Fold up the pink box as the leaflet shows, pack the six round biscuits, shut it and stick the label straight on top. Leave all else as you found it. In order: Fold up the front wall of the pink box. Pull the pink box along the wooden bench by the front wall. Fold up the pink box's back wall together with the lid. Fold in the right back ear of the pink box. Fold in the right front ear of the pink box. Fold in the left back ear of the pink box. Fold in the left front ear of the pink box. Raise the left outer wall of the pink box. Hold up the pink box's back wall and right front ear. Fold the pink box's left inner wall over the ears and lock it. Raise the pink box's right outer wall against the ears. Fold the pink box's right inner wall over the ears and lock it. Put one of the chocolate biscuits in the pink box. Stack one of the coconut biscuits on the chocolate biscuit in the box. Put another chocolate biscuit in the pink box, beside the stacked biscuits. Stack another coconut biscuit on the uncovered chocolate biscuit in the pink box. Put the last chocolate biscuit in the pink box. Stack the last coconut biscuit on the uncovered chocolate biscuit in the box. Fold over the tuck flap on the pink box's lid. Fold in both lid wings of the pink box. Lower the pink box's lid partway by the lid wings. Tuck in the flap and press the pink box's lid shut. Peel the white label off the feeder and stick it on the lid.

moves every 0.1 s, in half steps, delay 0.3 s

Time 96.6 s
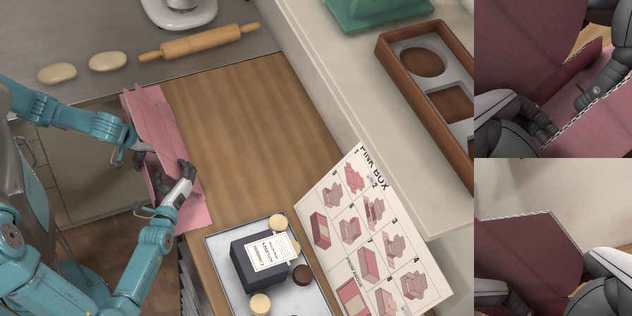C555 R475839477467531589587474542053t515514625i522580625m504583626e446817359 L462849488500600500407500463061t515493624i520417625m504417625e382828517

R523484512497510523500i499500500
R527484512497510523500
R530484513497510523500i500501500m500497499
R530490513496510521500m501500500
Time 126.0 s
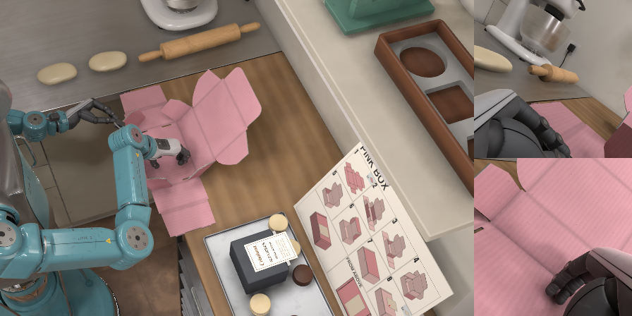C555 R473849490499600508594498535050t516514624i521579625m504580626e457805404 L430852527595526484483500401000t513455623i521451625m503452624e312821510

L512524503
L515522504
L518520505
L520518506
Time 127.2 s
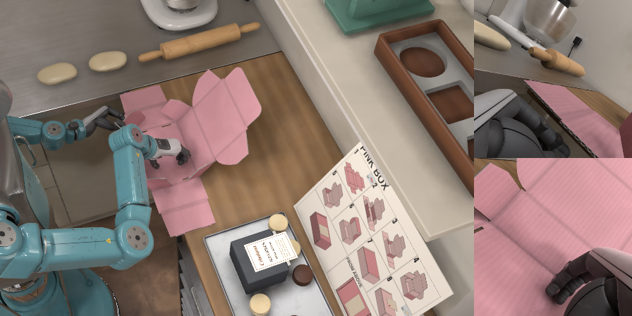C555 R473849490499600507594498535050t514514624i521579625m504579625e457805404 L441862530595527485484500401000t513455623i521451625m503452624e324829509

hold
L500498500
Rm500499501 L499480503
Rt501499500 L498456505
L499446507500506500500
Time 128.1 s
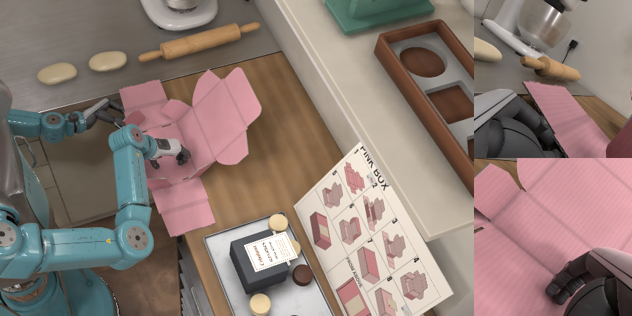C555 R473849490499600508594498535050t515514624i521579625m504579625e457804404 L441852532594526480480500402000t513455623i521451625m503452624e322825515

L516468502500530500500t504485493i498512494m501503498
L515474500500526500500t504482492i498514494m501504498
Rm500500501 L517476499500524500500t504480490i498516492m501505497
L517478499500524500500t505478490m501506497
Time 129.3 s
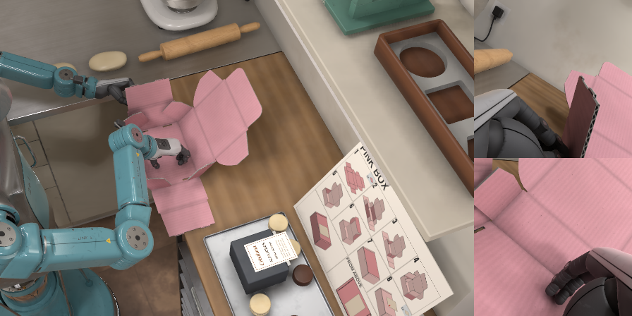C555 R473849490499600507594498535049t515515625i521579625m504579625e457804404 L452836528568529433430500429000t514455623i523452625m505451624e332806549

L507498497t505481491i502517492
L502500499500502500500t506480491
Lt506479490i501517492m501507496
Rt500497500 Lt505484493i501514494m501506497
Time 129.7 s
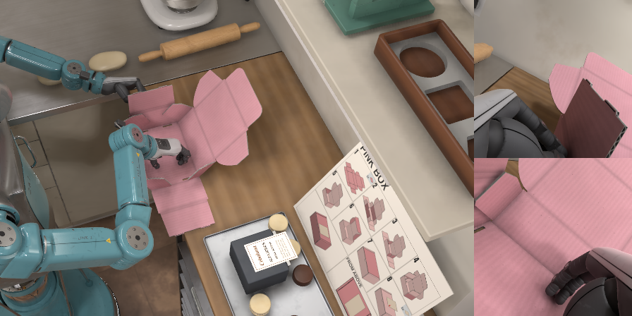C555 R473849490499600507594498535049t515515625i521579625m504579625e457804404 L454835527562532429425500434000t512455623i519450625m504450625e337802554

Lt504492497i502509497m500503499
L505500491501502502500i501508497
L513496479503506503500t503490496i499510496m500504498
L519494470507506506500t503487495i498511495
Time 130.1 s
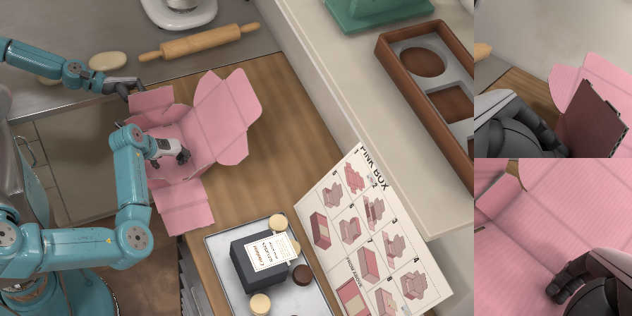C555 R473849490499600507594498535049t515515625i521579625m504579625e457804404 L454835527562531428424500435000t513455623i521450625m504450625e337802553

L519496463507504506500
Rt500497500m499501501 L513498470507502506500
L506500480t505486494i499513494m501506497
L502500490501500502500t505484492i499515493m501507496
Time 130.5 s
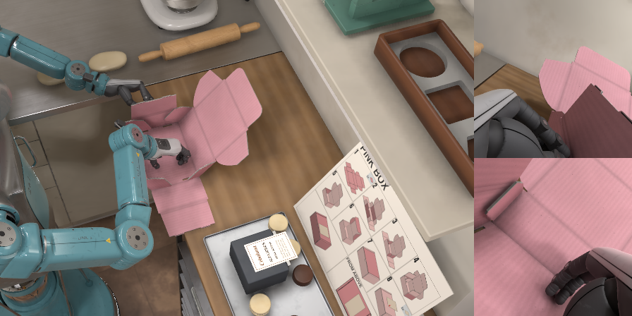C555 R473849490499600507594498535050t514514624i521579625m504579625e457804404 L457834522559536427422500437000t513454622i521450625m504450625e344796558

Lt505481491i499516492m501508495
Rt502499500m501501500 Lt505480490i499517492
L501502497t506480491i500517492
L495504513497498497500
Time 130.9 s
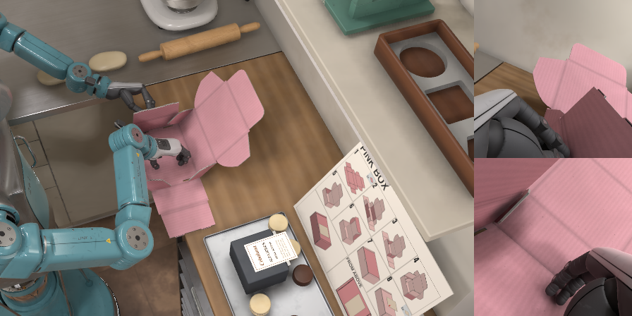C555 R473849490499600507594498535051t514513624i521579625m503579625e457804404 L457834519558538428422500437000t512453622i519450625m504449625e346794560

Rt502499500m501501501 L489504533494496496500t506481491
L479508538493490494500
L474512529495484493500
Rt502500500 L471516524496480495500
L472514521496480495500e453534462
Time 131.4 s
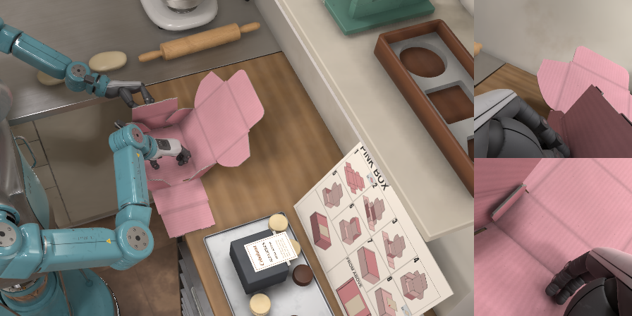C555 R473849490499600507594498535051t515513624i521579625m504579625e457804404 L455835524561534429424500435000t513453622i521450625m504449625e341798557

L461522521496476495500
Rt502501501 L448532521497472499500
L458524514500478500500
L484510507
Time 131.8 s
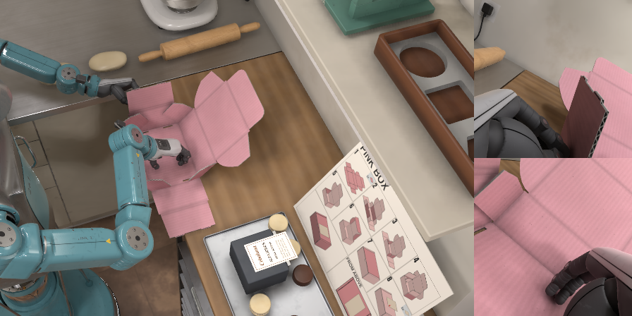C555 R473849490499600507594498535051t515513624i521579625m504579625e457804404 L450837529571530436433500426000t513453622i521450625m504449625e330805549

L499504503
hold
Rt501501500
hold
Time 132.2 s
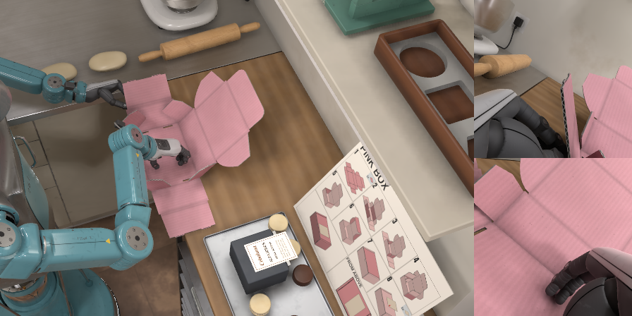C555 R473849490499600507594498535050t515514625i521579625m504579626e457804404 L444841531578530445443500418000t513453622i521450625m504449625e324807544

R500502500503500501500t501495499i500505500m501507500 L494496501504504498500
R500488500509498505500t501488499i500511500m501514500 L480490500513514499500
R501472497514498507500t501481499i500516500m501521499 L468486497521522497500
R502464495517498508500t499482500i500517500m500519499 L463482496524524496500
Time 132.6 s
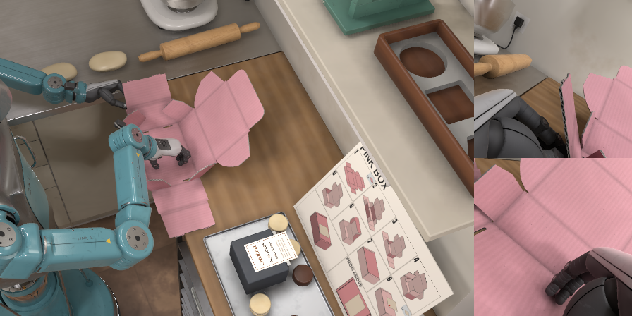C555 R473849490498600508594499535055t516512624i521581625m505582626e457804404 L443841531577530444441502419000t513453622i521450625m504449625e323807543

R504464494517498508500t499484499i500514500m499515500 L464480492524526496500
R504466494517498508500m499508500e514492472 L468476488525526498500
R504464494517498508500i500506499 L476472485525526498500
R506464493516498506500 L484468479523526497500
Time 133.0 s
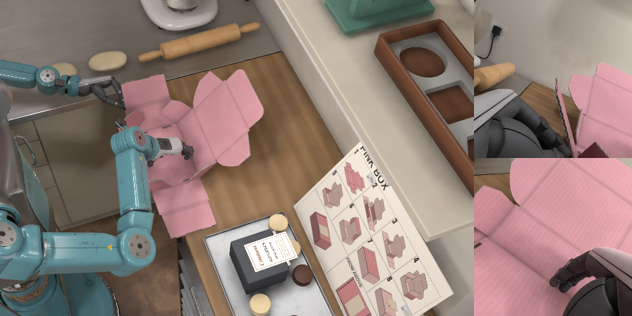C555 R473843489493598518593500536095t515492624i521600625m505603625e459805399 L436838530569538438429514431000t513453622i521450625m504449625e316809537

R505466491516498506500 L491468474523526497500
R504468489515498509500 L497468473523526497500
R506468489517498508500 L502468471524526496500e514472536
R507468486517498508500 L509470470524526496500
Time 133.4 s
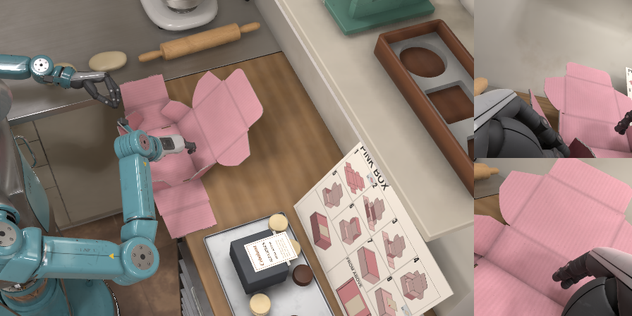C555 R473835488488595529593500538096t515488623i521605625m504607625e461803393 L431832526557548434418527449000t513453622i521450625m504449625e314805538

R508470483517498508500 L514470468523526497500
R511472480516498506500 L521472469523526497500
R512474477516498506500 L525474467523526497500
R512478473515498509500 L526478469524524496500
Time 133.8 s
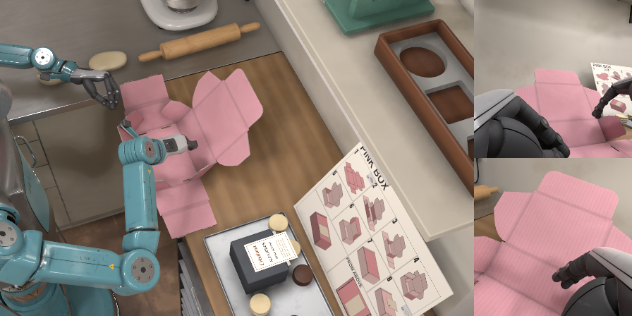C555 R475828486482590540592501539096t515488623i521604625m504607625e462804386 L432826520546559434412536470000t513453622i521450625m504449625e318799546

R513480470515498509500 L527480468524524496500
R515484469517498508500 L530482469524526496500
R514488468517498508500 L531484471523526498500
R513494466517498508500 L534488472525524498500
